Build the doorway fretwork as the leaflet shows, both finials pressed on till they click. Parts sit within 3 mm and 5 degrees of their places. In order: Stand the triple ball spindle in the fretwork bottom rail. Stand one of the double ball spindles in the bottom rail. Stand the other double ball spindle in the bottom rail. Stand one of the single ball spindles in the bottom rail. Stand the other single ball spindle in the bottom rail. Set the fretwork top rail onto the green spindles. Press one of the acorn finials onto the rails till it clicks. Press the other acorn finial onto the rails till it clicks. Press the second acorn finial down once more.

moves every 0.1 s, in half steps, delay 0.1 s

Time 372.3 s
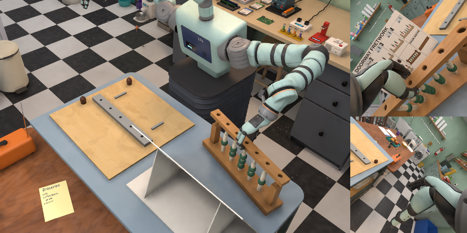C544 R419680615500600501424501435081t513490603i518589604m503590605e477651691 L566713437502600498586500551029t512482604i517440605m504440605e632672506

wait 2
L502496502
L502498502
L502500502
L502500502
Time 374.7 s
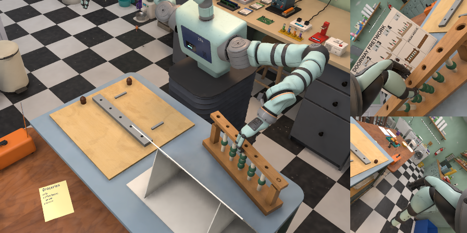C544 R419680615500600501424501435081t513490603i518589604m503590605e477651691 L566716437503600496586500551029t512482604i518440605m503440605e632672506

L500496502498500498500
L500496502496500498500
hold
hold
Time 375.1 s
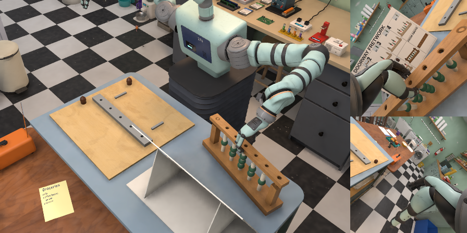C544 R419680615500600501424501435081t513490603i518589604m503590605e477651691 L566716437504600494586500551029t512482604i518440605m503440605e632672506

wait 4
L502498502
hold
L502498502502500500500
L500498502504500502500
L500500502
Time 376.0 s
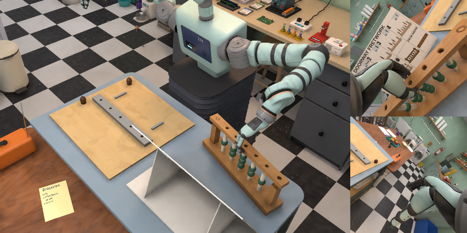C544 R419680615500600501424501435081t513490603i518589604m503590605e477651691 L566716437504600494586500551029t512482604i518440605m503440605e632672506

hold
L502498504502500502500
L502498504
L500500504
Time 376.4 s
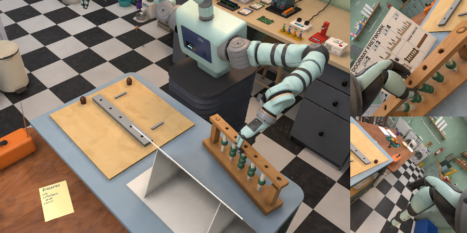C544 R419680615500600501424501435081t513490603i518589604m503590605e477651691 L566717437503600496586500551029t512482604i518440605m503440605e632672506

L500500502
L500498502
L500498502
L500500502
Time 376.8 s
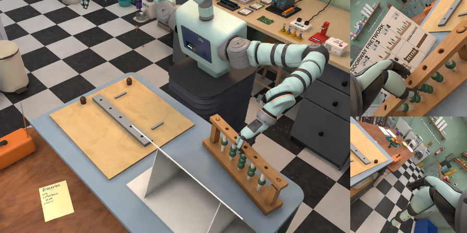C544 R419680615500600501424501435081t513490603i518589604m503590605e477651691 L566718437502600497586500551029t512482604i518440605m503440605e632672506

L502502502
L502502502t502484497m501507498
L502500502
L502500500
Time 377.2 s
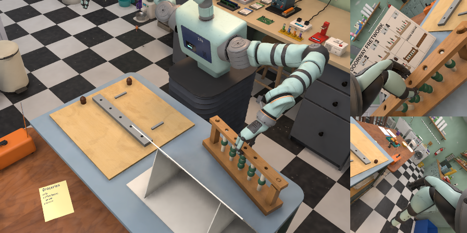C544 R419680615500600501424501435081t513490603i518589604m503590605e477651691 L566719437502600497586500551029t513482604i518440605m504440605e632672506

L502500500
L502500502
L502500504
L502502504
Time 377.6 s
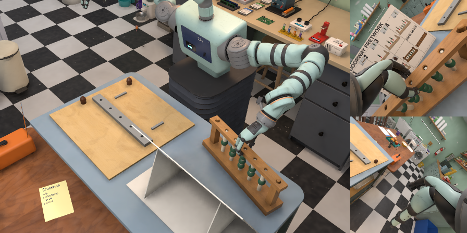C544 R419680615500600501424501435081t513490603i518589604m503590605e477651691 L566720437502600497586500551029t513482605i518440605m504440605e632672506

L504502502
L504500502
L502500504
L502502502
